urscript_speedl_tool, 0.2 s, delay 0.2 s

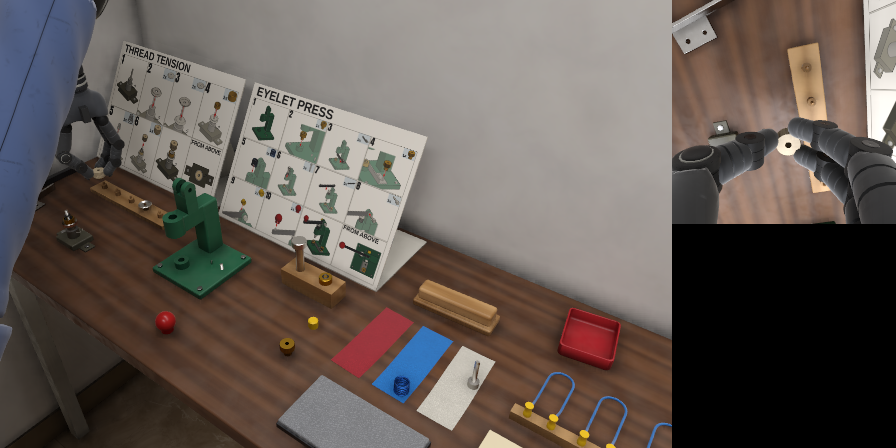R -524 654 1117, 2 100 -4, 79 1 62, 11, tips 0 -17 176, 15 13 176, -15 21 178. Base. Camera 763, 0 58 81, 100 0 0

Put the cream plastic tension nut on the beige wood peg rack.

speedl(in_tool([0.050, 0.055, 0.077, -0.01, -0.05, 0.11]), a=5)
rq_move(255)
set_thumb([0.000, 0.000, 0.000])
set_index([0.000, 0.000, 0.000])
set_middle([0.000, 0.000, 0.000])
set_base([0.000, 0.000, 0.00])
